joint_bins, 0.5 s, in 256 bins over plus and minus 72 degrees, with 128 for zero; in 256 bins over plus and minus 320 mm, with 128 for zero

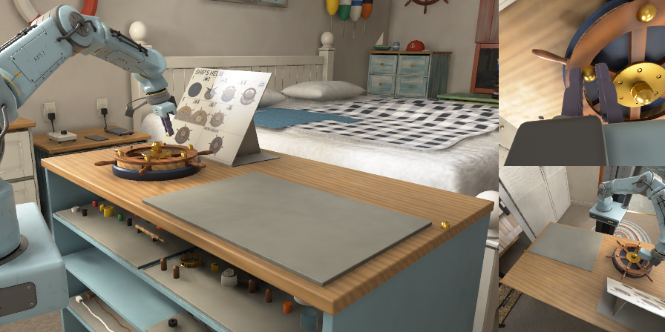R joints -57 62 -28 54 -4 69 23, 583 484 96, 26 -3 -97, -8 -100 1, 15. Torso joints 505. Base. Camera 95 -767 332, 51 82 -25, 85 -53 1

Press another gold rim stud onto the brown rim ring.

127 133 128 122 127 130 131 0 128 128 128 128
